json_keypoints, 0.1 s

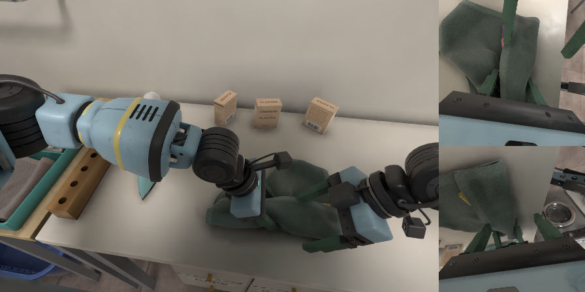R 387 -132 882, -3 57 -82, -100 0 4, 90. L 415 -68 842, 1 -56 -83, -100 0 0, 54. Base. Head 9 49. Camera 200 12 1284, 65 10 -75, 15 -99 0
{"right": {"points": [391.1, -199.7, 980.5, 442.4, -132.0, 879.3, 332.1, -131.6, 883.8]}, "left": {"points": [414.5, -0.6, 941.4, 378.0, -68.0, 841.9, 452.2, -67.8, 842.2]}, "base": [0.0, 0.0, 0.000], "head": [0.152, 0.849]}

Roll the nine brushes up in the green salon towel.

{"right": {"points": [395.9, -199.3, 975.9, 447.0, -131.6, 874.7, 336.8, -131.3, 879.3]}, "left": {"points": [414.7, -0.8, 940.9, 378.0, -68.0, 841.4, 452.0, -67.9, 841.6]}, "head": [0.154, 0.849]}
